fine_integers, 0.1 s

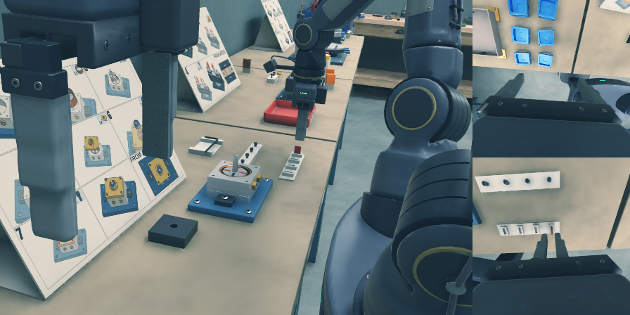R 290 -427 61, 0 0 -100, 4 -100 0, 15. L 303 385 284, 0 0 -100, 0 -100 0, 110. Base. Camera 167 624 402, 23 -90 -36, -96 -27 7
28956,-42741,6135,-31378,-687,-34,1496,30274,38451,28365,-31416,1,26,11000,0,0,0

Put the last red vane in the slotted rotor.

28842,-42935,5307,-31385,-176,-15,1496,30275,38456,28364,-31414,0,16,11000,20,17,0
